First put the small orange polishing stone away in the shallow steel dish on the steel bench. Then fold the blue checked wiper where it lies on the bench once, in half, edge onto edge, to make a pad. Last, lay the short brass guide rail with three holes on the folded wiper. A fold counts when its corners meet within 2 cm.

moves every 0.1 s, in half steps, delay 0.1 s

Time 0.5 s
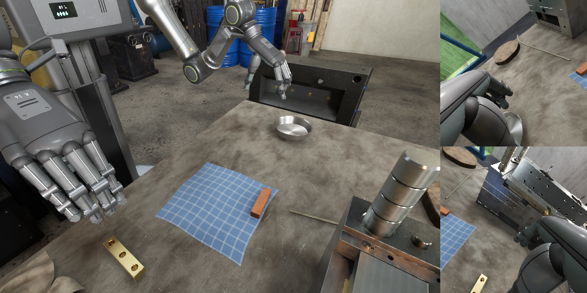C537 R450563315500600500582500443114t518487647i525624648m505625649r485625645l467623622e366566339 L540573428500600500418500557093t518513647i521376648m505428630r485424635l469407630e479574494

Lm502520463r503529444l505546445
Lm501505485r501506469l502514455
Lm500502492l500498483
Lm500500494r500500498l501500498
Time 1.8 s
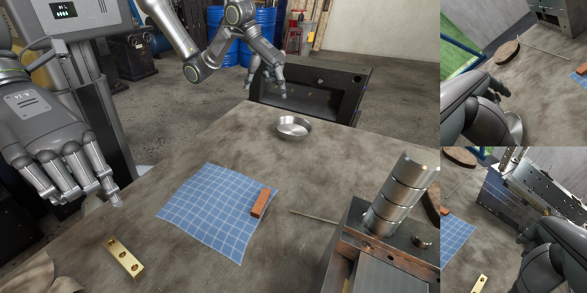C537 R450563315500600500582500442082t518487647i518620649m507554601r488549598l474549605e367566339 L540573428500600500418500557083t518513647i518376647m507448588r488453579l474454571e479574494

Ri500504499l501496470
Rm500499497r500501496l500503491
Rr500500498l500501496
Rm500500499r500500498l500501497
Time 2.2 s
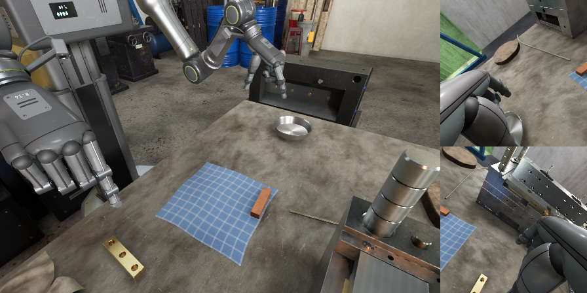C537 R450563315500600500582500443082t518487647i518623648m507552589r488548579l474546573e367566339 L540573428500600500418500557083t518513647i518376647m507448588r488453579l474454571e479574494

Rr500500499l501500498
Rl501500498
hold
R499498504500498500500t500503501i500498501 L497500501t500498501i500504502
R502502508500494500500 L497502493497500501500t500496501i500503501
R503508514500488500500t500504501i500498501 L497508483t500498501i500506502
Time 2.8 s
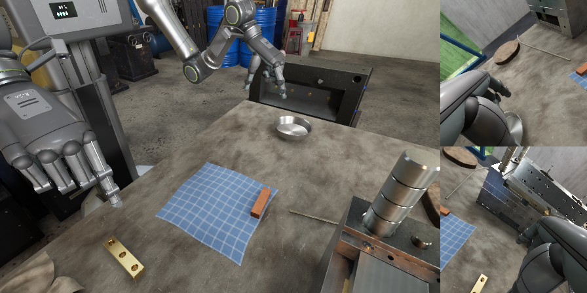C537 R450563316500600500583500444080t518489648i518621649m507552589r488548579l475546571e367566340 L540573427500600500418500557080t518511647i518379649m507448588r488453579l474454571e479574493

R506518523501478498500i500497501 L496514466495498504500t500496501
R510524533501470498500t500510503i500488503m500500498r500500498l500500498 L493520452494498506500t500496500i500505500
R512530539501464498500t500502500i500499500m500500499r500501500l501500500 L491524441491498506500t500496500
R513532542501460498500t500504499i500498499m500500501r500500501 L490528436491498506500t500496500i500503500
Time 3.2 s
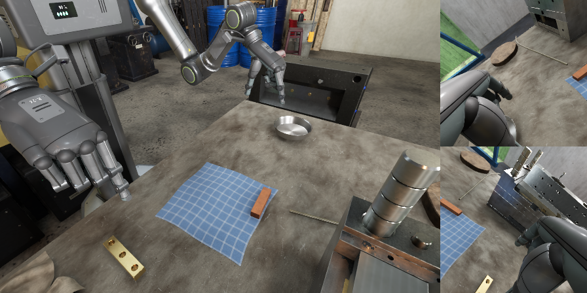C537 R452567320500600501590500457068t518496649i518613651m507552587r488548577l475546570e365568342 L539576420497600497418499557072t518506648i518385649m507448588r488453579l474454571e476574488

R515532543501458498500t500500499m500500501r500500501l500500501 L491530434489496505500t500495500i500502500
R515532543503458499500t500502499i500498499 L491528434489496505500t500494501i500507501r500499499
R515532543503460499500t500504501i500496501 L490528436489496505500t500501500i499500500r500499500
R516532542503460499500t500515501i500486502m500500497r500500497l500500498 L490528436489498505500t500499500i500501500
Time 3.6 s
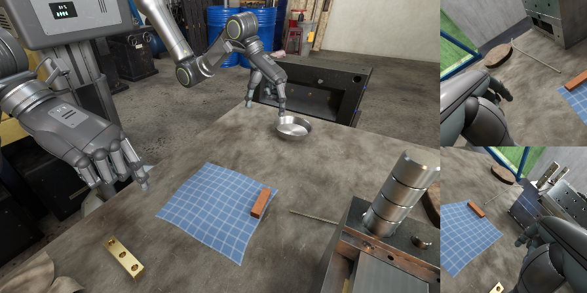C537 R454573327500600502598500480067t518498648i518613649m507552589r488548579l474546571e365571346 L538582408493599491417499555064t518501649i518390650m507448588r488452579l474454571e472574481

R515534543503460499500t500502500i500498500m500499500r500501500l501500500 L491530437489496505500t500498499i500502499
R515532543503458499500t500501499i500500499m500500501r500500501 L490530436489496505500t500495500i500503500
R515534543501458498500t500499499i500503499 L491530437489496505500i500504500
R515532543501458498500i500498499 L490528436489498505500t500495500i500505500
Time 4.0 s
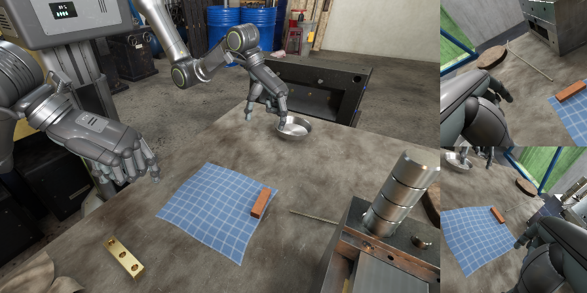C537 R457579334500600503600500505060t518503648i518609649m507552589r488548579l475546571e367574350 L536587396490598485415499553061t518498648i518391649m507448588r488452579l474454571e469573475

R515532543503460499500t500505500i500496500 L491528437489498505500i500504500
R515532543503460499500t500505500i500496500 L491528434489498505500t500495500i500504500
R517532543503460499500t500505500i500494500 L490528436489496505500t500496500i500505500
R517532543502458501500t500504500 L490528436489496505500t500494500
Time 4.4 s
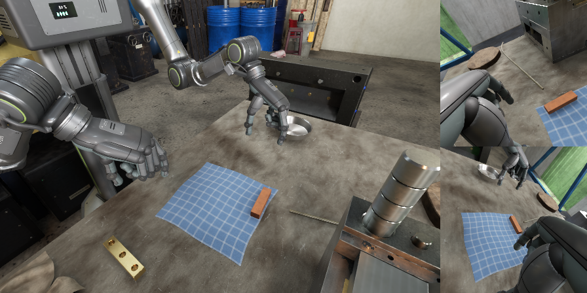C537 R460585341499600504596500529051t518509648i518604649m507552589r488548579l475546571e370575355 L535592384487597480415499552052t518493648i518397649m507448588r488452579l474454571e467571469

R516532544502458501500t499504500i499495500 L490528436489496505500t500497500i500504500
R515532543502458501500t499504500i499495500 L491528437489496505500t500495500i500505500
R515532543503460499500t500504500i500495500 L491530437489496505500i500505500
R515532543502460501500t500504500i500495500 L490530436488496504500t500494500i500505500
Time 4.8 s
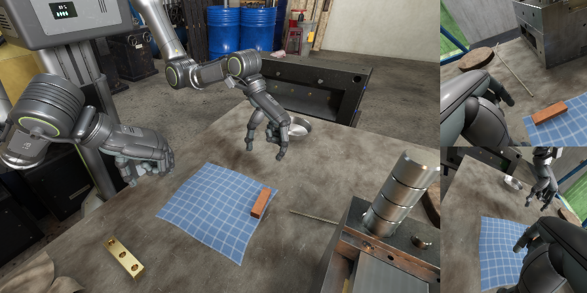C537 R462591348497600504586500552043t518513648i518597649m507552589r488548579l475546571e376576359 L533598373484595474414499551044t518487648i518403649m507448588r488452579l474454571e466569464

R516532544502460501500t500504500i500495500 L491532437488498504500i500505500
R515532543502460501500t500504500i500495500 L490538438489498505500t500496500i500505500
R516532542502460501500t500504500i500496500 L492544440489496505500t500496500i500505500
R513528538502464501500t500504500i500497500 L491546444489496505500t500496500i500505500
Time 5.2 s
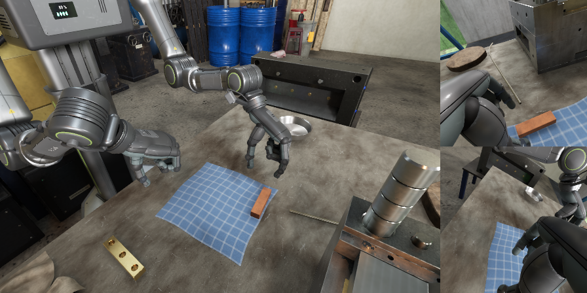C537 R465597356496600504571500570036t518518648i518592649m507552589r488548579l475546571e383577364 L532604361482593468413500549036t518482648i518409649m507448588r488452579l474454571e466565459

R511522531500472500500t500501500i500497500 L493540457t500496500
R506514523500480500500t501513498i501486498m500500497r500500498l500500498 L494526472494498501500t500496500
Rt500501500i500499500m500500499r499500500l500500499 L496512488t500496499i500505499r500500499
Rt500500501r499500500l500500501 Lt499500500i499500500r500501500
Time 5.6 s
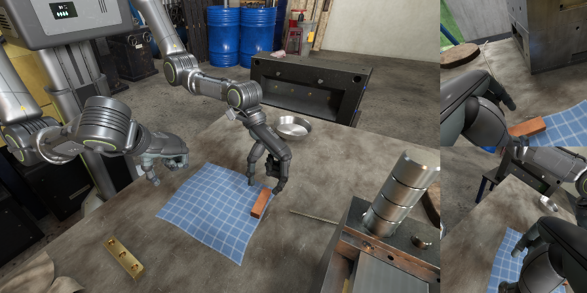C537 R466600359495600504560500580023t518526647i518583648m507552587r488548578l475546570e387576368 L531610355480592465412500548029t518477648i518413649m507448588r488452579l474454571e467562456

Rt500495501m500500502r500500501l500500501 Lt500499500i500499500
Rm500500501 Li500498500
hold
Lt500499500r500499500
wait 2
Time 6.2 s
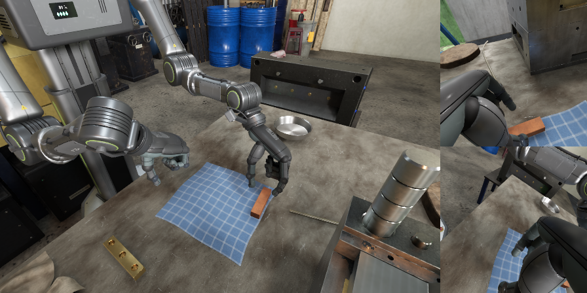C537 R466600360495600504560500580031t518522648i518589649m507552588r488548579l475546571e387576368 L531610354481592465412500548028t518476648i518412649m507448588r488452579l474454571e467562456

R498496503 L498496503
hold
L499496504
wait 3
L499506502
L497516501t500496500i500503500
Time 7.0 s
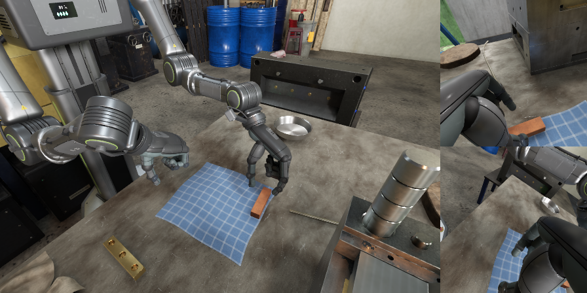C537 R466600360495600504560500580031t518522648i518589649m507552588r488548579l475546571e387576368 L531610355481592465412500548028t518476648i518412649m507448588r488452579l474454571e467563456

L496534499t501485497i501514498m500500498r500500497l501499498
L497548498t500497500i500502500m500500501r500500499l501500500
L497552498t500498500i500501500m500500501
L498546499t499505501i499496501r500500501l500500501
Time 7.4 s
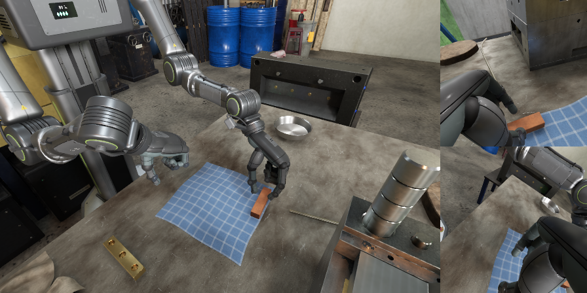C537 R466600360495600504560500580031t518522648i518589649m507552588r488548579l475546571e387576368 L531617354480592465412500548019t518470648i519417649m507448588r488452578l475454570e467562455

L499534502r500500501
L498522503
Lt500501500
hold
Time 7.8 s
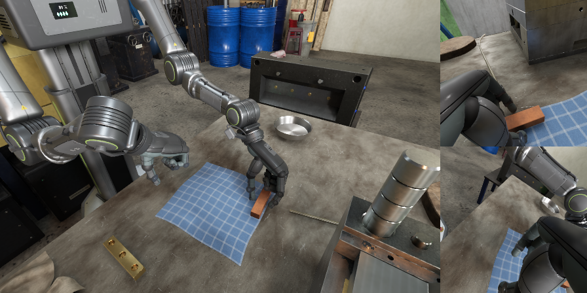C537 R466600360495600504560500580031t518522648i518589649m507552588r488548579l475546571e387576368 L531622354481591465412500548022t518472648i518416649m507448588r488452579l475453571e468561455

hold
Lt500499500i500501500
Lt500495500i500505500
Lt500492500i500508500
Lt500490500i500510500
Lt500496500i500505500
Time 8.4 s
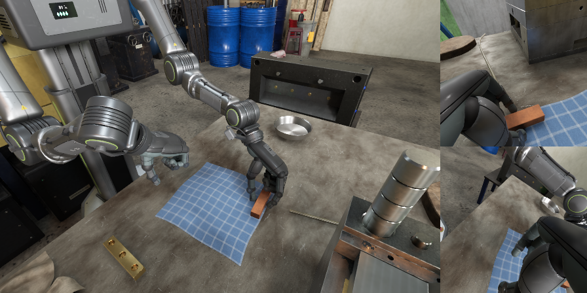C537 R466600360495600504560500580031t518522648i518589649m507552588r488548579l475546571e387576368 L531623354481592465412500548013t518466648i518422649m507448588r488452579l475453571e468561455

Lt501491498i501510497m500500499r500500499l500500499
Lt502476491i504525490m500500496r500500496l500500497
Lt504462483i507537482l501500497
Lt504461482i507538481m500500496r500500496l501499497
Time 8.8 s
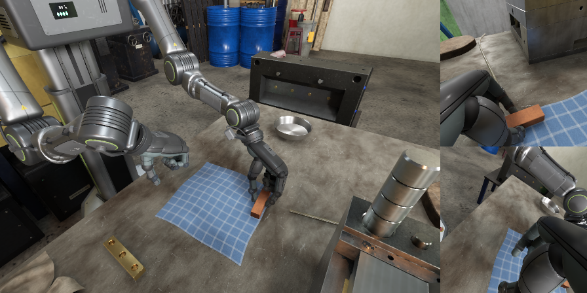C537 R466600360495600504560500580031t518522648i518589649m507552588r488548579l475546571e387576368 L531623354481592465412500548008t518463647i518426649m507448586r488452576l474453569e468561455

Lt505460482i508539481m500500496r500500497l501499497
Lt505461482m500500496r500500497l501499497
Lm500500496r500500497l500499497
Lm500500496r500499497l500500497
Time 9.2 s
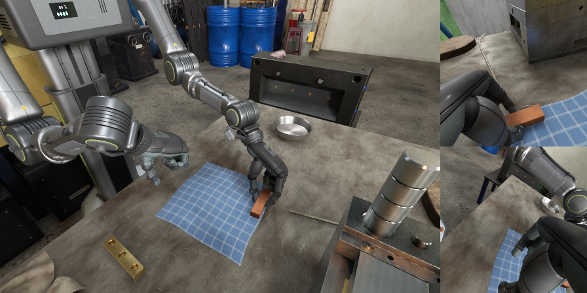C537 R466600360495600504560500580031t518522648i518589649m507552588r488548579l475546571e387576368 L531623354481592465412500548007t518462647i518426649m508448581r488452572l475452565e468561455

hold
Lm500500497r500499497l500499497
L501492503m500499497
L499484504
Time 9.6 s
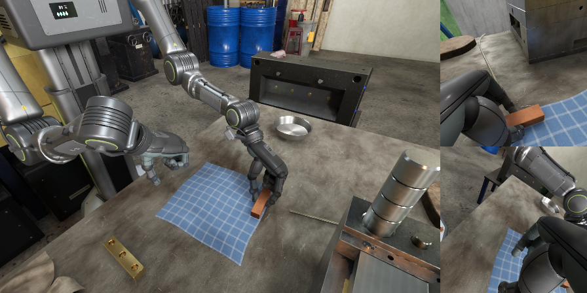C537 R466600360495600504560500580031t518522648i518589649m507552588r488548579l475546571e387576368 L531623354481592465412500548007t518461647i518426649m508448577r489451569l474451562e468561455

L502466508500502500500m500499498r499499498l500499499
L505448518500506500500
L516432534499510502500
L527426556499514502500r500498499
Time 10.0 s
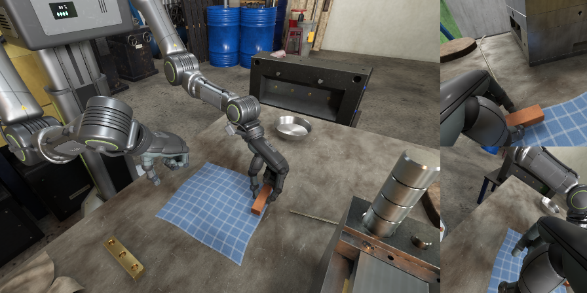C537 R466600360495600504560500580031t518522648i518589649m507552588r488548579l475546571e387576368 L531617355480592465413500549008t518461647i518426649m508446575r488450567l474450560e468563457

L539436579499518502500
L549454597500520500500
L555474609500520500500
L560486616500520500500
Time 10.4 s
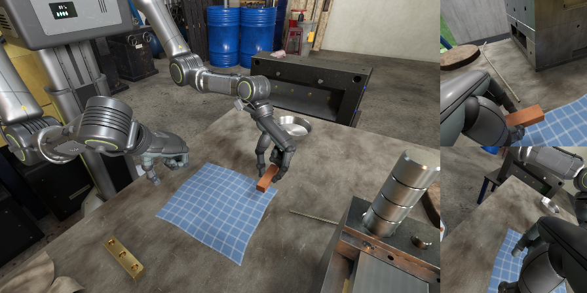C537 R466600360495600504560500580031t518521648i518589649m507552588r488548579l475546571e387576368 L538607368477592467418500558008t518461647i518426649m508446575r488449566l474450560e474566468

L560494619499518502500
L562496620499518502500
L559498621499518502500
L559496621500518500500
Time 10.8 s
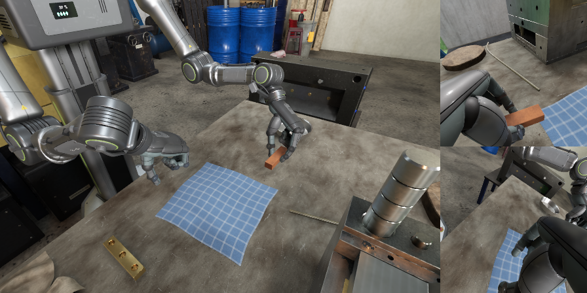C537 R466600360495600504560500580031t518521648i518589649m507552588r488548579l475546571e387576368 L548607388473591470425500566008t518461647i518426649m508446575r488449566l474450560e484568484

R499498502 L559496621500518500500
L560496619500518500500
L560498619500518500500
L559496618500518500500
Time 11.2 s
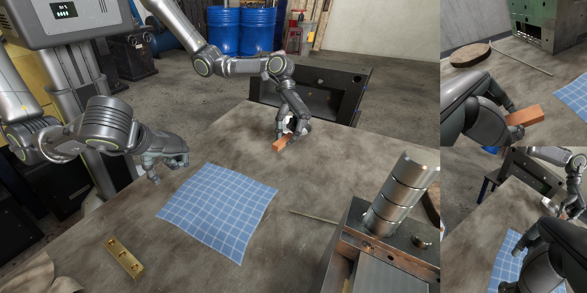C537 R466600360495600504560500580031t518521648i518589649m507552588r488548579l475546571e387576368 L558607409470591472433500574008t518461647i518426649m508446575r488449566l474450560e493565499

L559498618500518500500
L558498615500518500500
L555504609500518500500
L549512600500516500500
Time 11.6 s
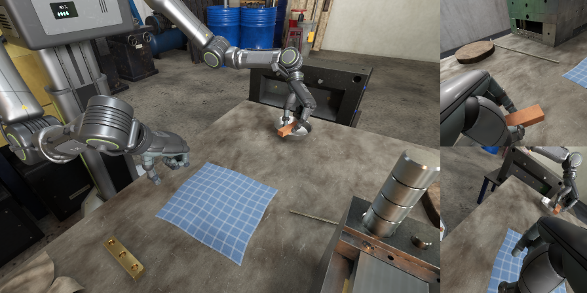C537 R466600360495600504560500580031t518521648i518589649m507552588r488548579l475546571e387576368 L568607429467591476441500581008t518461647i518426649m508446575r488449566l474450560e502558510

L538518580500514500500
L526516558500510500500
L516510534
L505504518502504501500
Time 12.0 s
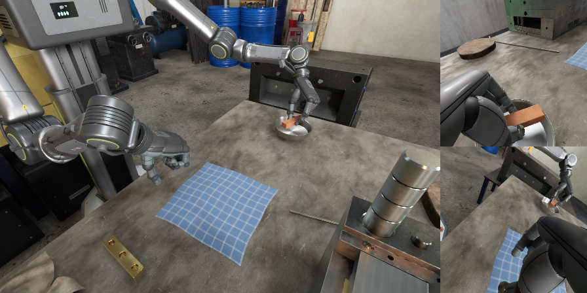C537 R467600360495600504560500580031t518521648i518589649m507552588r488548579l475546571e387576368 L575610442465591478447501585008t518461647i518426649m508446575r488449566l474450560e507552513

hold
hold
L497496501501500498500
hold
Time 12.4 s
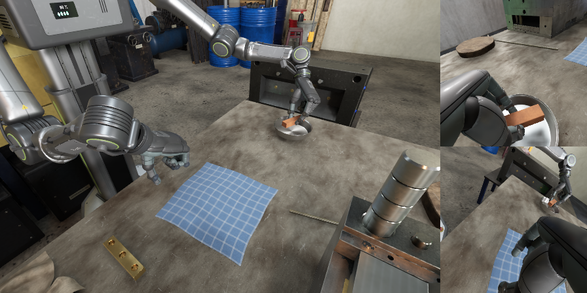C537 R466600360495600504560500580031t518521648i518589649m507552588r488548579l475546571e387576368 L576611444465591479449500586008t518461647i518426649m508446575r488449566l474450560e507551513

hold
L497502498
L497510498
L497520498
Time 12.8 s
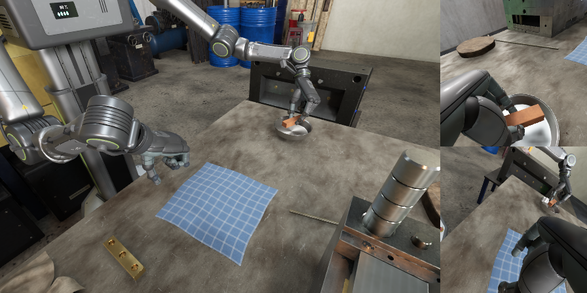C537 R466600360495600504560500580031t518521648i518589649m507552588r488548579l475546571e387576368 L576611444465591479449500586008t518461647i518426649m508446575r488449566l474450560e507552513

L496528499
L497528501
L497526501
L496518499
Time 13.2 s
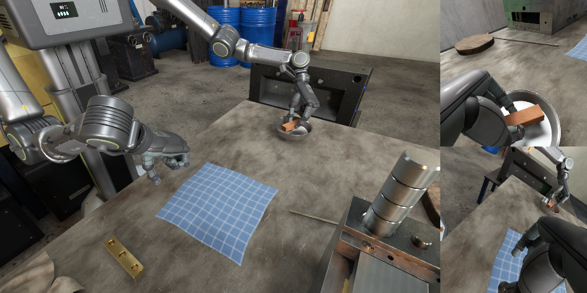C537 R466600360495600504560500580031t518521648i518589649m507552588r488548579l475546571e387576368 L576617444465591479449500586008t518461647i518426649m508446575r488449566l474450560e508551510

L496510499t503470488i506531487
L496502499t501490497i502511497
Lt500501500i500499500
hold
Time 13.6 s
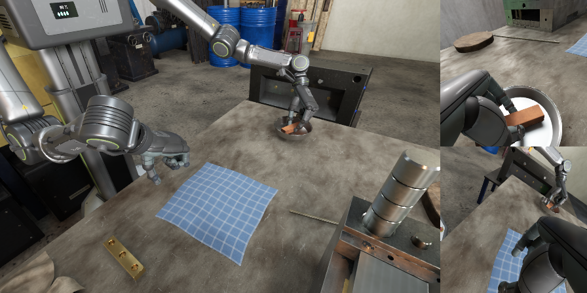C537 R466600360495600504560500580031t518521648i518589649m507552588r488548579l475546571e387576368 L576619444465591479449500586009t518462647i518425649m508446575r488449566l474450560e508551509

Li500499500
Lt501500500
Lt500502500i500498500
Lt500507500i500495500m500501503r500502503l501502502
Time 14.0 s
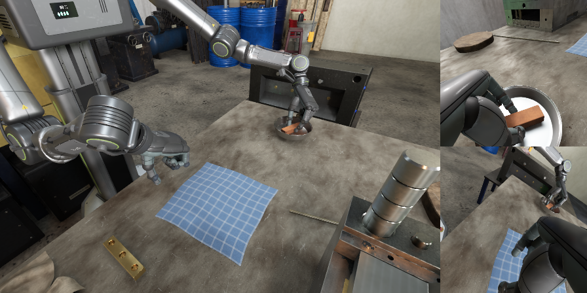C537 R466600360495600504560500580031t518521648i518589649m507552588r488548579l475546571e387576368 L576619444465591479449500586012t518464648i518423649m508446575r488449566l474450560e508551509

Lt500507500i500494500m500503505r500501505l500501504
Lt500504500i500497500m500501509r500502508l501502507
Li500501500m500501509l501502506
Li500502500m500500504r500500504l500500504
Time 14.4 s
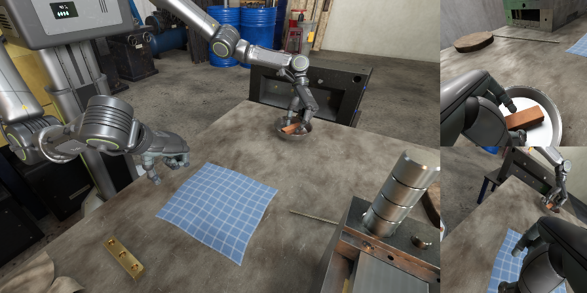C537 R466600360495600504560500580031t518521648i518589649m507552588r488548579l475546571e387576368 L576619444465591479449500586020t518470648i518417649m508449582r488451573l474452566e508551509

Li500501500m500500503r500500502l500500502
Lm500500503r500500502l500500502
Lr500500502
Lr500500502
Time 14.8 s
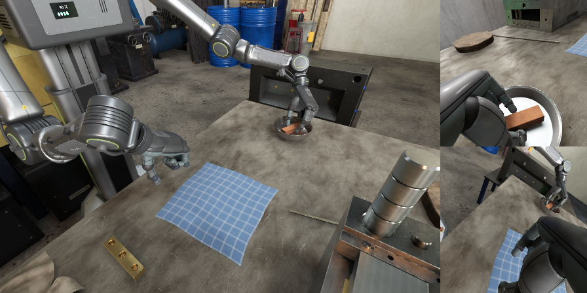C537 R466600360495600504560500580031t518521648i518589649m507552588r488548579l475546571e387576368 L576619444465591479449500586019t518470648i518418649m508449587r488451577l474453570e508551509

Lm500499501r500501502l501501501
hold
hold
L494496498
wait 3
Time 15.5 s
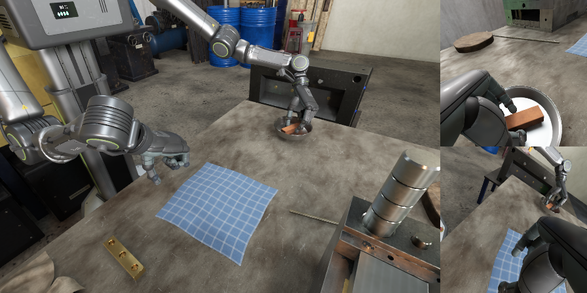C537 R466600360495600504560500580031t518521648i518589649m507552588r488548579l475546571e387576368 L575619443465591479449500586019t518470648i518418649m508448588r488452578l475454571e507551509

R503504507500498500500t500501500 L496486499
R510512514500496500500t500503500i500498500 L496472499
R521526526500492500500t500505499i500496499 L495452497501502498500
R531540537500488500500t500514498i501487498m500500497r500501497l500501498 L491436492503506495500
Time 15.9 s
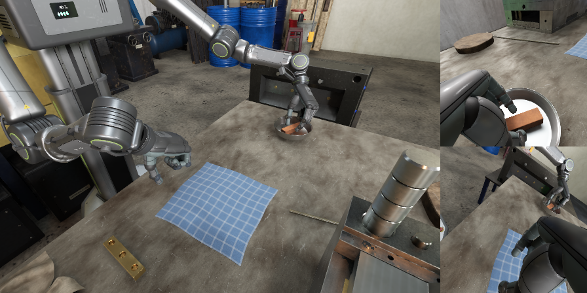C537 R468602362494600504559500581028t518524648i518588649m507552588r488548579l475546571e389576370 L575615443465592479449500586019t518470648i518418649m508448588r488452578l475454571e507552511

R536550543500488500500t500502500i500498500m500500501r500501500l501500500 L484430480505514489500
R538554544500488500500t500504500i500497500m500500501 L477432463508520484500
R531548537500490500500t501513497i501487497m500500498r500500498l501500498 L462446439509526479500
R523536527t500502500i500497500m500501500r500499500l499500500 L448464415511530476500
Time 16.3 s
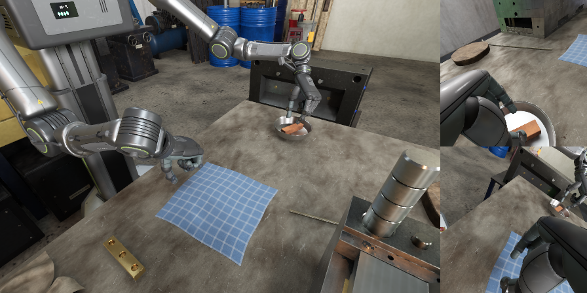C537 R475611369493600504553500585015t518533647i519580648m507552588r488548578l475547570e395576377 L573605438472595486458500591019t518470648i518418649m508448588r488452578l475454571e506553511

R512522515t499495501i499504501m500500501r500499501l500500501 L437480396510532473500
Rt499490502 L434488386509532472500t500501501
L431492383507532471500
L430494382506532473500
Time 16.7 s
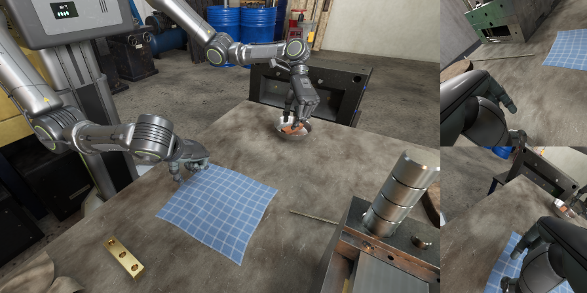C537 R476614371493600504552500586021t517528648i518583649m508552589r488547579l475546571e396576379 L563603420486599496475500597020t518471648i518418649m508448588r488452578l475454571e500558498

L429496383506532473500
L429496383504532472500i500499500
L429496383502532472500
L429496383500532471500
